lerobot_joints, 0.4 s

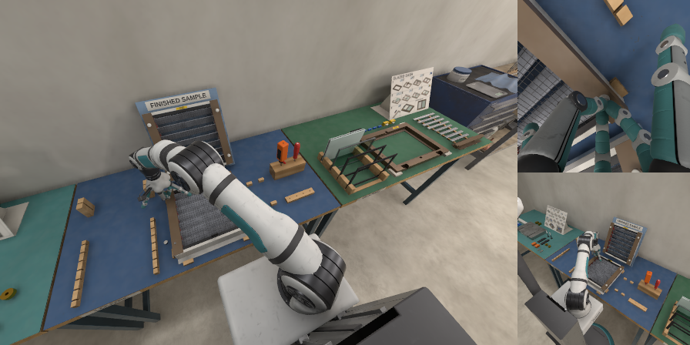R joints -31 60 63 0 57 36, 651 356 76, 0 0 -100, 100 -9 0, 0, tips 0 -5 143, 101 -33 139, 6 5 144, -6 5 145, -103 -34 137. Torso joints 753. Base. Camera 14 158 845, 59 -26 -77, -40 -92 0
{"j1.pos": -31.0, "j2.pos": 59.9, "j3.pos": 62.6, "j4.pos": 0.2, "j5.pos": 57.3, "j6.pos": 35.9, "grip.pos": 0, "thumb_x.pos": 0.0, "thumb_y.pos": -5.2, "thumb_z.pos": 142.7, "index_x.pos": 101.1, "index_y.pos": -32.8, "index_z.pos": 139.2, "middle_x.pos": 6.0, "middle_y.pos": 4.7, "middle_z.pos": 144.5, "ring_x.pos": -6.0, "ring_y.pos": 4.6, "ring_z.pos": 144.6, "little_x.pos": -103.4, "little_y.pos": -33.5, "little_z.pos": 137.3, "t1.pos": 753.5, "forward.pos": 0.0, "left.pos": 0.0, "turn_left.pos": 0.0}

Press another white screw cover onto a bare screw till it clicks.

{"j1.pos": -31.0, "j2.pos": 60.6, "j3.pos": 62.3, "j4.pos": 0.2, "j5.pos": 57.0, "j6.pos": 35.9, "grip.pos": 0, "thumb_x.pos": 0.0, "thumb_y.pos": 2.3, "thumb_z.pos": 137.7, "index_x.pos": 98.7, "index_y.pos": -31.7, "index_z.pos": 140.9, "middle_x.pos": -1.0, "middle_y.pos": -1.4, "middle_z.pos": 139.0, "ring_x.pos": 1.5, "ring_y.pos": -1.9, "ring_z.pos": 139.0, "little_x.pos": -98.5, "little_y.pos": -32.0, "little_z.pos": 140.8, "t1.pos": 753.3, "forward.pos": 0.1, "left.pos": 0.2, "turn_left.pos": 0.0}
